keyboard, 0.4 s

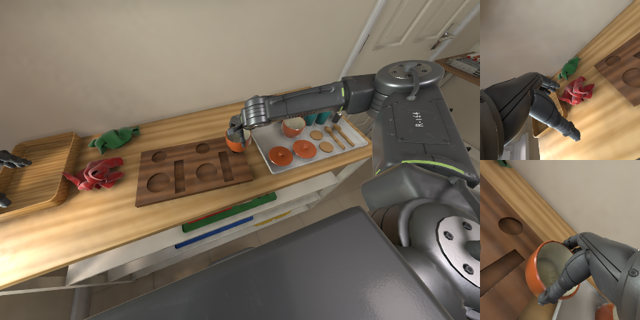R -9 452 431, -3 100 1, -42 -2 91, 81, tips 13 -16 101, 17 92 103, 3 90 106, -11 86 103, -23 84 87. L -477 304 157, 0 100 0, 34 0 -94, 81, tips 13 10 103, 18 -89 104, 3 -90 105, -11 -90 102, -24 -88 86. Base. Head -20 55. Camera 1414, 0 82 57, 100 0 0

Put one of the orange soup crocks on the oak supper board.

R> a63 s33 i1 q2 j1 x1
